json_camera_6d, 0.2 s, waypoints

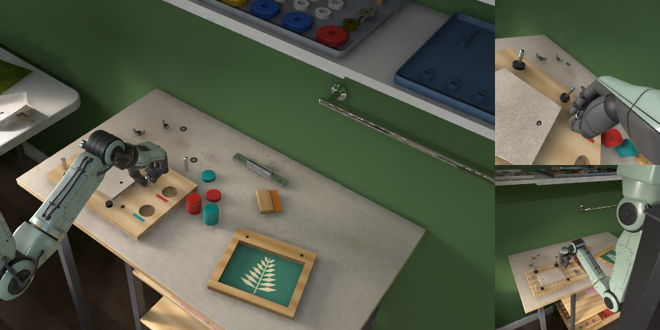R -277 37 1525, -1 68 73, 60 -58 55, 7, tips 19 42 148, 31 68 150, 8 68 149, -13 49 80. Base. Camera 1148, 5 -72 -69
{"arm": {"position": [-0.277, 0.037, 1.525], "rotation": [-0.804, -0.442, 0.399, 0.595, -0.582, 0.555], "gripper": 0.007, "thumb": [0.019, 0.042, 0.148], "index": [0.031, 0.068, 0.150], "middle": [0.008, 0.068, 0.149], "ring": [-0.013, 0.049, 0.080]}, "base": [0.000, 0.000, 0.000]}

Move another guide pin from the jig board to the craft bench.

{"arm": {"position": [-0.277, 0.037, 1.525], "rotation": [-0.804, -0.442, 0.399, 0.595, -0.582, 0.554], "gripper": 0.001, "thumb": [0.020, 0.045, 0.148], "index": [0.031, 0.064, 0.150], "middle": [0.008, 0.064, 0.149], "ring": [-0.013, 0.049, 0.079]}, "base": [0.000, 0.000, -0.001]}
